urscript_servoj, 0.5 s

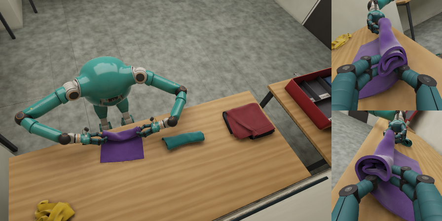R joints 46 89 -16 126 143 -35 -3, 444 -120 855, 15 94 -31, 90 0 43, 10, tips 0 -13 146, 12 14 147, -12 13 147. L joints 68 73 -28 105 141 -62 -6, 477 103 856, -15 -94 -31, -86 28 -43, 14, tips 0 16 145, 12 -17 147, -12 -15 146. Torso joints 283. Base. Camera 1116 -74 2130, -48 27 -83, 37 92 8
servoj([0.8081, 1.5453, -0.2842, 2.1989, 2.5040, -0.6081, -0.0454]) # right
rq_move(236) # right
set_thumb([0.000, -0.013, 0.146]) # right
set_index([0.012, 0.014, 0.147]) # right
set_middle([-0.012, 0.013, 0.147]) # right
servoj([1.1903, 1.2658, -0.4902, 1.8351, 2.4608, -1.0866, -0.1051]) # left
rq_move(226) # left
set_thumb([0.000, 0.016, 0.145]) # left
set_index([0.012, -0.017, 0.147]) # left
set_middle([-0.012, -0.015, 0.146]) # left
set_torso([0.283])
set_base([0.000, 0.000, 0.0000])

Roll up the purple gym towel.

servoj([0.7976, 1.5229, -0.2608, 2.1892, 2.4805, -0.6261, 0.3338]) # right
rq_move(240) # right
set_thumb([0.000, -0.012, 0.146]) # right
set_index([0.012, 0.013, 0.147]) # right
set_middle([-0.012, 0.012, 0.147]) # right
servoj([1.2395, 1.3030, -0.5708, 1.8269, 2.5206, -1.0581, 0.2003]) # left
rq_move(229) # left
set_thumb([0.000, 0.015, 0.145]) # left
set_index([0.012, -0.016, 0.147]) # left
set_middle([-0.012, -0.014, 0.146]) # left
set_torso([0.282])
